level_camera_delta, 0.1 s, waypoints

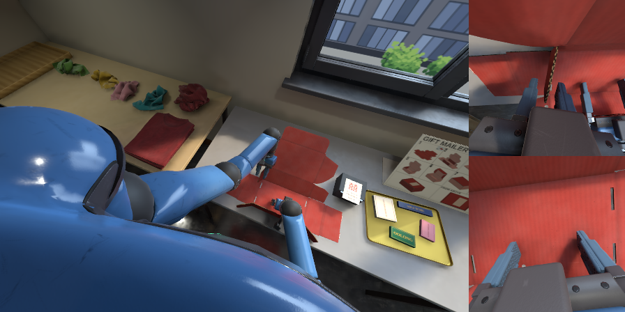R 243 882 264, 13 93 35, 94 0 -35, 94. L 139 820 407, -11 92 -39, 82 -14 -56, 30. Base. Camera 1661, 0 85 53, 100 0 0

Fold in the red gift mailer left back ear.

R501504500499498500500 L498519493501498496492 B500500500
